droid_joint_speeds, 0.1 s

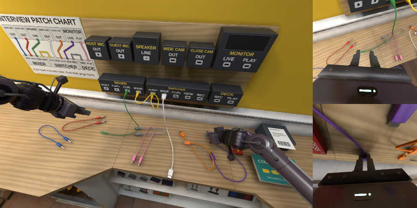R joints -2 51 -12 101 -37 -30 60, 540 -314 20, 62 15 -77, -24 97 0, 11. L joints 80 77 -75 108 -61 1 87, 550 293 227, 47 -32 -82, -57 -82 0, 28. Torso joints 744. Base. Head -2 44. Camera 137 -3 659, 72 -3 -70, -4 -100 0

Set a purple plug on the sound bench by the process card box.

[0.01, -0.01, 0.00, 0.00, -0.02, -0.01, 0.01, 0.75, 0.00, 0.00, 0.00, 0.00, 0.00, 0.00, 0.00, 0.74, 0.000, 0.000, 0.000, 0.00, 0.00, 0.00]
